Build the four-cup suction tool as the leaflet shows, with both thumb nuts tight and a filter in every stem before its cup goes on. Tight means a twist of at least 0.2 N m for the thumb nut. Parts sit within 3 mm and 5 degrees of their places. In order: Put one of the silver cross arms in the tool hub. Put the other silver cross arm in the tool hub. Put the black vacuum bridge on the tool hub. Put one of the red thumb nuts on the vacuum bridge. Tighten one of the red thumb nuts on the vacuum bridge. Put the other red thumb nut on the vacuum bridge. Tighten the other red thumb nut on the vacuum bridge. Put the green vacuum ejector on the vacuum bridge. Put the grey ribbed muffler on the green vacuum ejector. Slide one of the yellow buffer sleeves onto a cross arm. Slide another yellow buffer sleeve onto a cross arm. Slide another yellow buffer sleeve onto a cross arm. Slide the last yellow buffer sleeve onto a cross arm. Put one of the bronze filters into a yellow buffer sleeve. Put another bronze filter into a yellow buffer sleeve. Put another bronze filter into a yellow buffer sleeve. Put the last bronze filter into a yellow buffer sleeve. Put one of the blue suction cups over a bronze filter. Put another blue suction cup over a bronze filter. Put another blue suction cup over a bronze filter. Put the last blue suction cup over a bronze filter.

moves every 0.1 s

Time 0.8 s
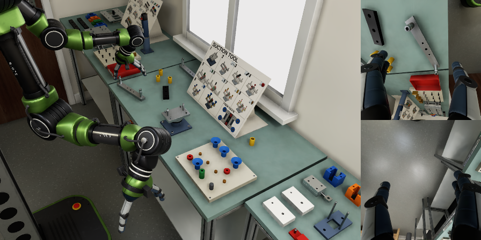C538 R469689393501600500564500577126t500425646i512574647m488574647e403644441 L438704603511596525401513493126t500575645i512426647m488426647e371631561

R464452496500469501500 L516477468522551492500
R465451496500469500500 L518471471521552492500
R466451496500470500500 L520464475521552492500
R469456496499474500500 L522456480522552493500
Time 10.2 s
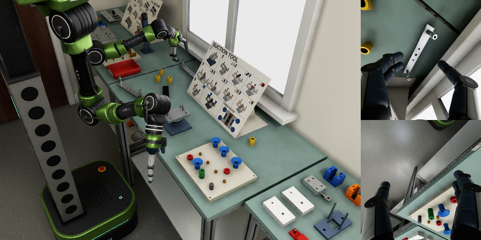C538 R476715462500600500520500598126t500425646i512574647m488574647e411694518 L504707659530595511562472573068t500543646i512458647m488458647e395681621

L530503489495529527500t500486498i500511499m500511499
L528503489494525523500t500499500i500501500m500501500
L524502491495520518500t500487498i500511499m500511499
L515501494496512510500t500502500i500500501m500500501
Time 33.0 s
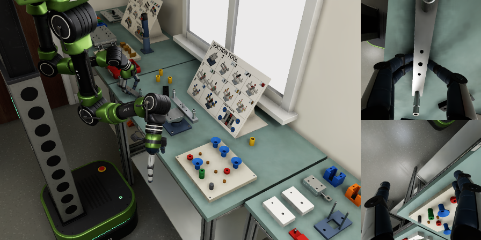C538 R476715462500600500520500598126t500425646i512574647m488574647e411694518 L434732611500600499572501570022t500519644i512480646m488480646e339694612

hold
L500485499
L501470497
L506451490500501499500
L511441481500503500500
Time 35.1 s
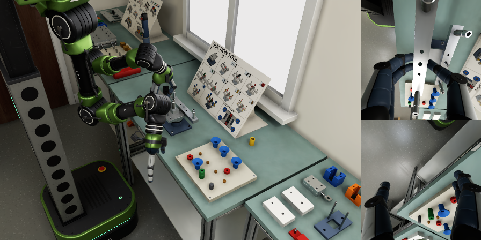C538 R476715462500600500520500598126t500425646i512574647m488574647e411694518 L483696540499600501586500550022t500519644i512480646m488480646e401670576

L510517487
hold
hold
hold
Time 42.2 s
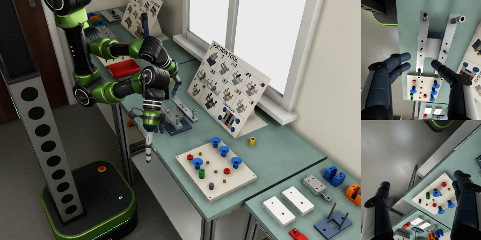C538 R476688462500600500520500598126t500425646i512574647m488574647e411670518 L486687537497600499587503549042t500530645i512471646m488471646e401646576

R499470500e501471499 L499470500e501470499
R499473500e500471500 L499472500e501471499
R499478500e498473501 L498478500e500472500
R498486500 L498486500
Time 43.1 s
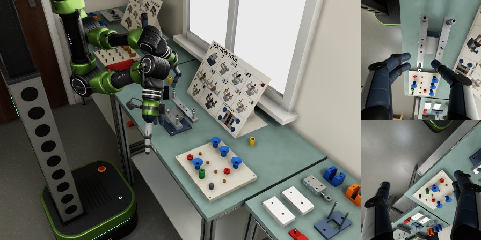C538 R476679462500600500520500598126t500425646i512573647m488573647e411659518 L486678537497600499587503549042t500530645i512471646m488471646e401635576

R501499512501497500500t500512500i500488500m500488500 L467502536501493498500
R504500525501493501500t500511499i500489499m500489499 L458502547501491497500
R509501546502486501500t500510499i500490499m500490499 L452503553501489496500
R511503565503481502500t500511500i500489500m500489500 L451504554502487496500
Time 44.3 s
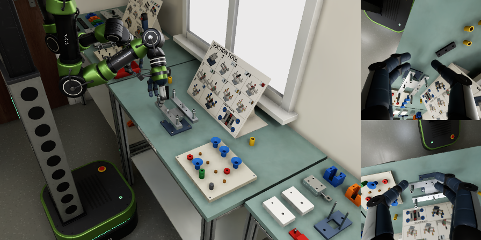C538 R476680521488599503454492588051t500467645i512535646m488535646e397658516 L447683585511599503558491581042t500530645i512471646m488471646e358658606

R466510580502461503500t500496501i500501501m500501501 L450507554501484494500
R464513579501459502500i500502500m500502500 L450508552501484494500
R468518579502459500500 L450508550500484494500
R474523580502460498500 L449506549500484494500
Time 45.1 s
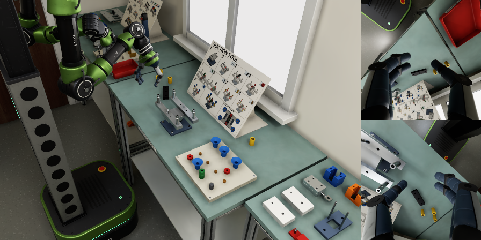C538 R464694571493600495404495526056t500463646i512536646m488536646e404658510 L417687619522597508527486595042t500530645i512471646m488471646e319654618

R523544573505480495500 L460504543500491496500
R529548570505483495500 L468503534500493497500
R533552565505485496500 L480502521
R534554558504486497500
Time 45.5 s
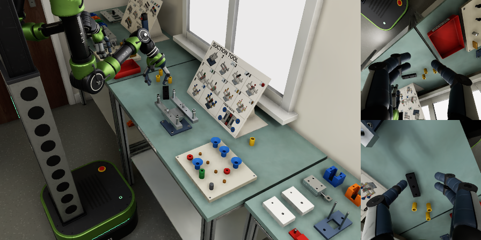C538 R473709594499600497400499506056t500463646i512536646m488536646e412659523 L406689631524597509518486597042t500530645i512471646m488471646e304648613

R530547546503489498500
R523536533502492499500
R514521519
hold
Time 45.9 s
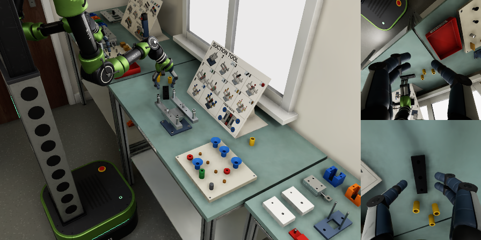C538 R481722606500600499400500496056t500463646i512536646m488536646e418657533 L406689633524596509517486597042t500530645i512471646m488471646e303647612

hold
hold
L499499499
hold
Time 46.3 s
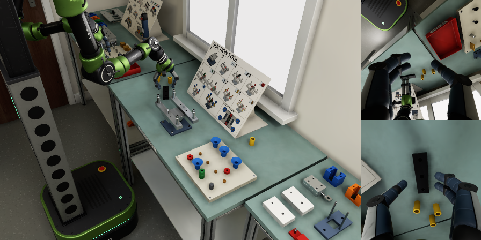C538 R482723607500600500400500496056t500463646i512536646m488536646e419657534 L405689632525596510517486597042t500530645i512471646m488471646e303647612

hold
hold
R501499499 L500500499
hold
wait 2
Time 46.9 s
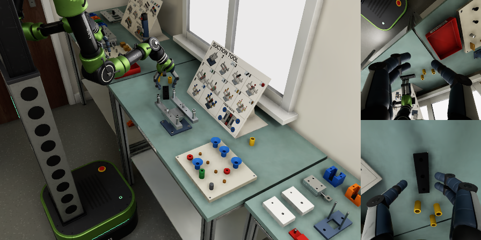C538 R482723607500600500400500496056t500463646i512536646m488536646e419657534 L406689632525596510517486597042t500530645i512471646m488471646e304647612

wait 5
R499500499 L499499498
hold
hold
hold
R497501499501499500500t500503500i500497500m500497500
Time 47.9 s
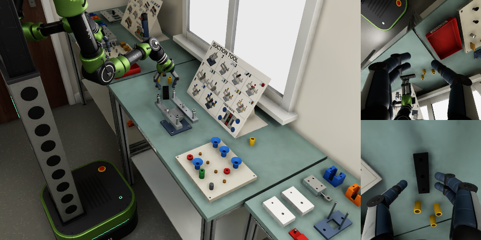C538 R482723607500600500400500496056t500463646i512536646m488536646e419657534 L406689632525596510517486597042t500530645i512471646m488471646e303647612

R496504500501499501500t500506499i500496500m500496500
R496510500t500503500i500497500m500497500
R498516500t500507499i500495500m500495500
R500521499t500499500i500500501m500500501
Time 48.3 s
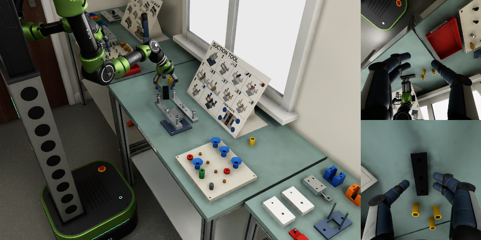C538 R481727607500600501400500495046t500469645i512532647m488532647e419657534 L406689632525596510517486597042t500530645i512471646m488471646e303647612

R501521499i500501500m500501500
R500516498
hold
hold
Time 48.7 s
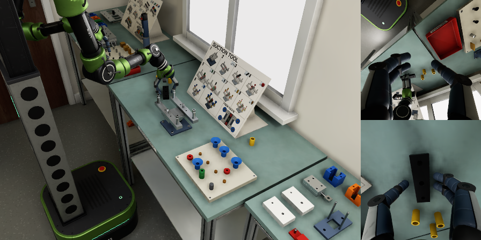C538 R482732607500600501400500495050t500466645i512533646m488533647e419657535 L406689632525596510517486597042t500530645i512471646m488471646e303647612

R499500499
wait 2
Rt500504500i500495500m500495500
hold
R500500500t500504500
Rt500504500i500495500m500495500
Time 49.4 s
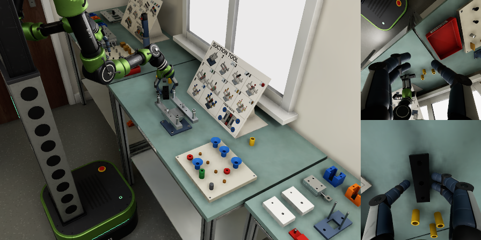C538 R481732607500600501400500495043t500469645i512529646m488529647e419657535 L406689632525596510517486597042t500530645i512471646m488471646e303647612

Rt500504500i500495500m500495500
Rt500504500m500495500
Rt500504500i500495500m500495500
R499500499t500504500m500495500
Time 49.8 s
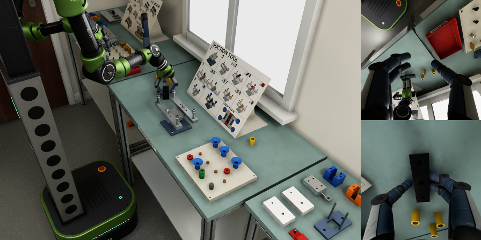C538 R482732607500600501400500495034t500473645i512525646m488524647e419657535 L406689632525596510517486597042t500530645i512471646m488471646e303647612

Rt500504500i500495500m500495500
Rt500504500i500495500m500495500
Rt500500501i500499500m500499500
Rt500507498i500495498m500494498
R500500499t500514495i500490496m500489496
Rt500520492i500486495m500485495
Rt500518493
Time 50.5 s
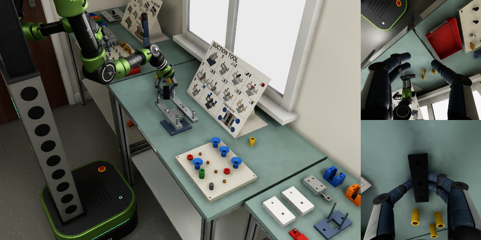C538 R481732607500600501400500495027t500477645i512521646m488521646e419657535 L406689632525596510517486597042t500530645i512471646m488471646e303647612

Rt500518493i500485495m500485495
R499499499
R499497499
R500485498
R500470498
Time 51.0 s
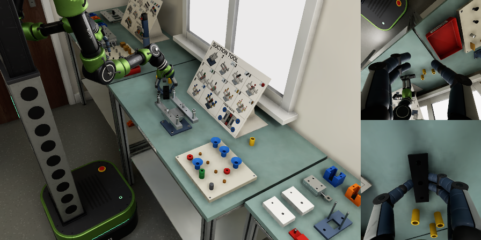C538 R481731607499600501400499495026t500477644i512521646m488521646e419657534 L406689632525596510517486597042t500530645i512471646m488471646e303647612

R502452499500505500500
R502439498500510500500
R503433493500516500500
R504433484500520500500
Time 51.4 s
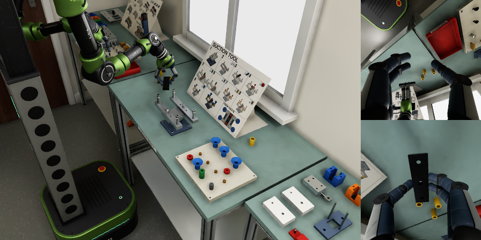C538 R482714607500600501400500503026t500478644i512521646m488521646e419657533 L406689632525596510517486597042t500530645i512471646m488471646e303647612

R506441470499523500500
R509451457499525500500
R512465445499526501500
R515476437500527501500
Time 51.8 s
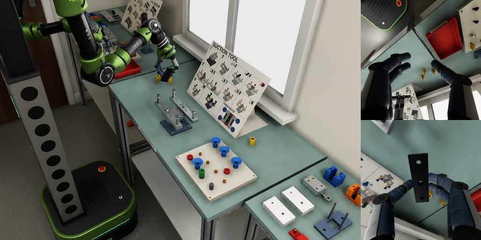C538 R485698596500600501404500528026t500478644i512521646m488521646e418657531 L406689632525596510517486597042t500530645i512471646m488471646e303647612

R516484431499528500500
R517488430499529500500
R516490429499529500500
R515492429499528500500
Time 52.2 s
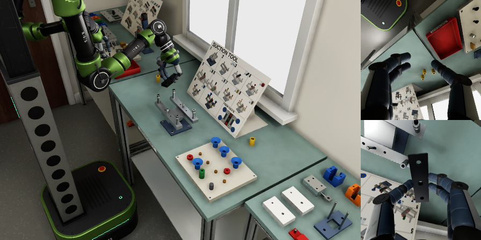C538 R489693574500600501417499556026t500478644i512521646m488521646e415658525 L406689632525596510517486597042t500530645i512471646m488471646e303647612

R515492429499527500500
R515495430499525500500
R514505435499524500500
R512518442499521500500
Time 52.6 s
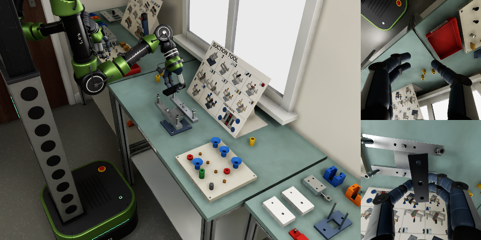C538 R494692552500600501436499577026t500478644i512521646m488521646e413659521 L406689632525596510517486597042t500530645i512471646m488471646e303647612

R507528458499517500500
R503531475499512500500
R500523489499507500500
R499513496
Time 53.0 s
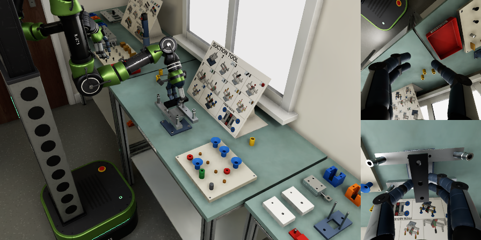C538 R496700542499600501449499586026t500478644i512521646m488521646e410659519 L406689632525596510517486597042t500530645i512471646m488471646e303647612

hold
R499501499500501499500
hold
hold
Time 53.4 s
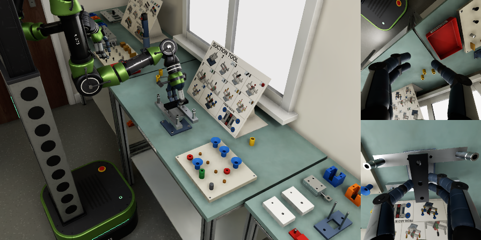C538 R495702541500600500450499587026t500478644i512521646m488521646e410659519 L406689632524596510517486597042t500530645i512471646m488471646e303647612

hold
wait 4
R498499499502499501500
R498501499
R498503499
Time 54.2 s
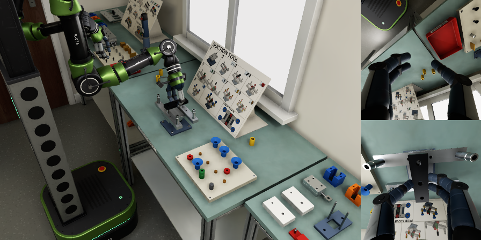C538 R495702541499600502450498586026t500478644i512521646m488521646e410659519 L406689632525596510517486597042t500530645i512471646m488471646e303647612

R499506499501500500500
R499507499
R499507499
R500507499
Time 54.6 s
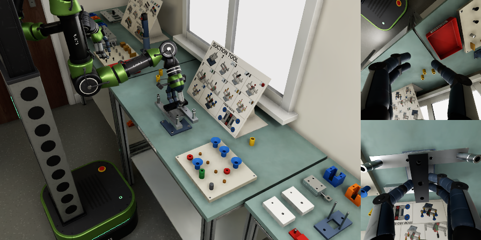C538 R495704541499600503450497586026t500478644i512521646m488521646e409659519 L406689632525596510517486597042t500530645i512471646m488471646e303647612

R500508499t500517494m500484494
R500508499
R500507499
R500508500
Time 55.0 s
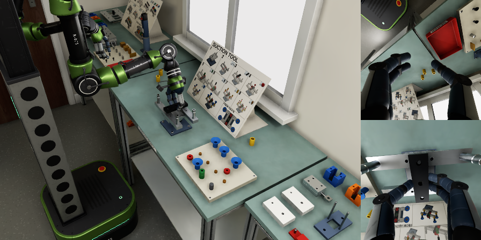C538 R495706541499600503450497586026t500478644i512521646m488521646e409659519 L406689632525596510517486597042t500530645i512471646m488471646e303647612

R499509500
R500499499
R500494499
hold
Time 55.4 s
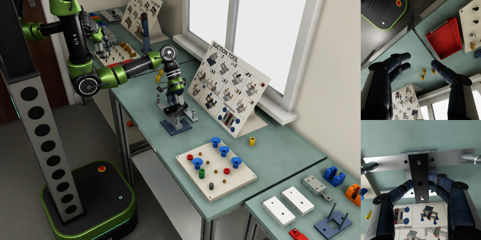C538 R495707541499600503450497586026t500478644i512521646m488521646e409659519 L406689632524596510517486597042t500530645i512471646m488471646e303647612

hold
hold
hold
R500498499
R501496499
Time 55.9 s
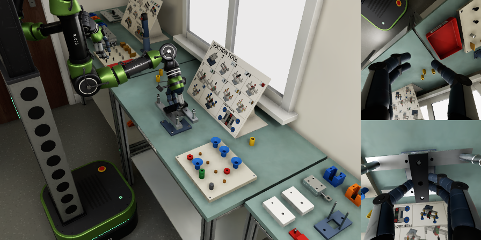C538 R495706541499600503450497586026t500478644i512521646m488521646e409659519 L406689632525596510517486597042t500530645i512471646m488471646e303647612

hold
hold
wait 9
R499499500
R498500500
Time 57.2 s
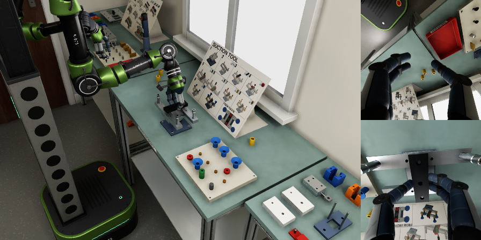C538 R495706541499600503450497586026t500478644i512521646m488521646e409659519 L406689632525596510517486597042t500530645i512471646m488471646e303647612

R498502499
R499504499
R499506499
R499506500
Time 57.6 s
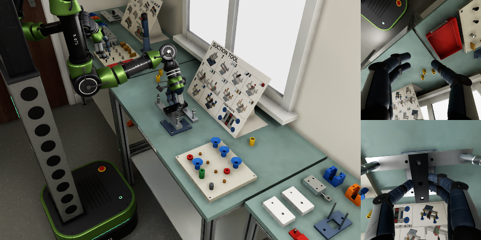C538 R495707541499600503450497586026t500478644i512521646m488521646e409659518 L406689632525596510517486597042t500530645i512471646m488471646e303647612

R499507500
R499506500
hold
R499501500
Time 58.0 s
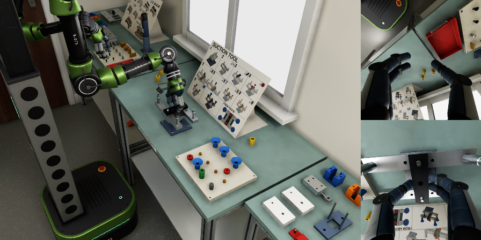C538 R495709541499600503450497586026t500478644i512521646m488521646e409659518 L406689632524596510517486597042t500530645i512471646m488471646e303647612

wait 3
Rt500513496i500487496m500487496
Rt500505499i500495499m500495499
Rt500499500i500501500m500501500
Rt500498500i500502500m500502500
Rt500497500i500503500m500503500
Rt500497500i500504500m500504500
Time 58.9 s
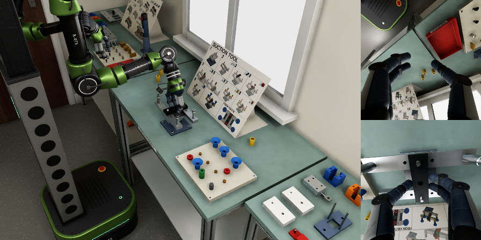C538 R495709542499600503450497586032t500474645i512524646m488523647e409659518 L406689632525596510517486597042t500530645i512471646m488471646e303647612

Rt500493500i500507500m500507500
Rt500495500m500507500
hold
Ri500502500
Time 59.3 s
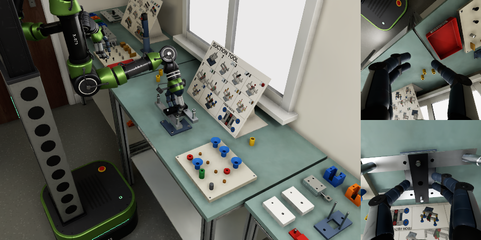C538 R495709542499600503450497586045t500469645i512530647m488531647e409659518 L406689632525596510517486597042t500530645i512471646m488471646e303647612

Rt500499501
Ri500501500
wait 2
R500487499t500505500i500495500m500495500
R500473497500501500500
R503456489500504500500t500506500m500495500
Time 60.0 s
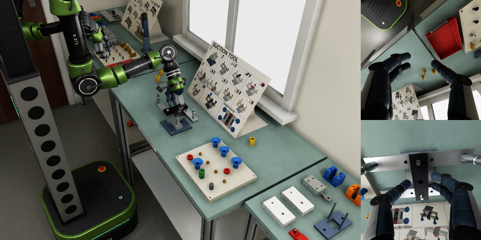C538 R495706541499600503450497586040t500471646i512528646m488528647e409659518 L406689632525596510517486597042t500530645i512471646m488471646e303647612

R506448479500508500500t500503499m500498500
R511454462499512500500t500509498i500494499m500494499
R515468448499515501500t500503499i500498500m500498500
R516485436499517501500t500499500m500499500
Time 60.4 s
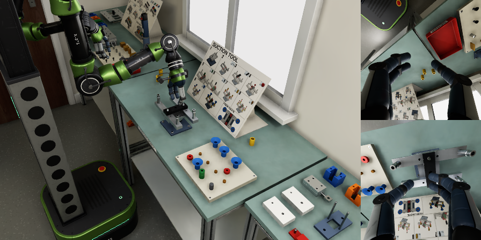C538 R498692532500600502460498591028t500478644i512523646m488523646e412659520 L406689632525596510517486597042t500530645i512471646m488471646e303647612

R517498431499519501500t500496501
R516506429499520500500i500501500
R517510429498521500500
R517512429498521500500
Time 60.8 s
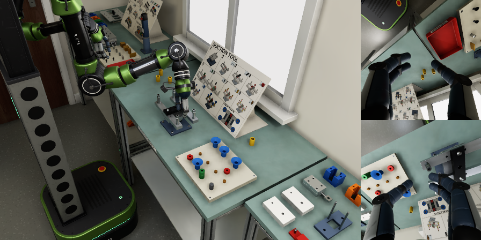C538 R503692510499600502480497598032t500474645i512524646m488524646e417658519 L406689632525596510517486597042t500530645i512471646m488471646e303647612

R517515430498521500500
R516524437498520500500
R514535446498519499500
R510549461498518499500
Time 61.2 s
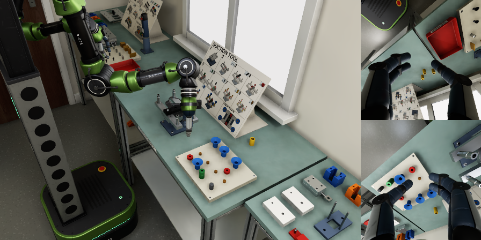C538 R508699489499600501502499600033t500474645i512524646m488524646e424658517 L406689632525596510517486597042t500530645i512471646m488471646e303647612

R507558475499516499500
R504556487499513499500
R501546495499509499500
R499529498499506500500
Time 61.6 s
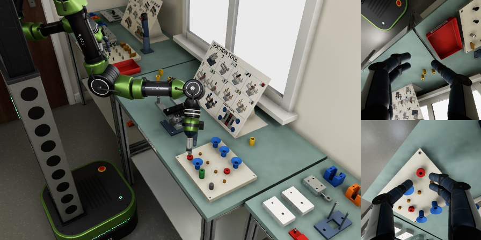C538 R510716483500600501518500598033t500474645i512524646m488524646e428657515 L406689632524596510517486597042t500530645i512471646m488471646e303647612

R499515500
hold
hold
hold
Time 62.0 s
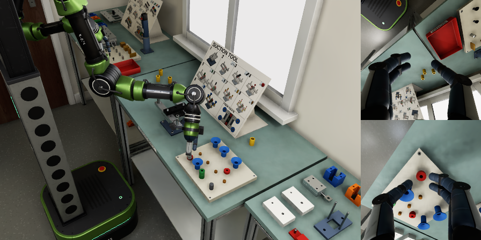C538 R510720483499600500520500598033t500474645i512524646m488524646e429657515 L406689632524596510517486597042t500530645i512471646m488471646e303647612

hold
hold
hold
hold
R499499501
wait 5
R498501498
R496504497
R496509497
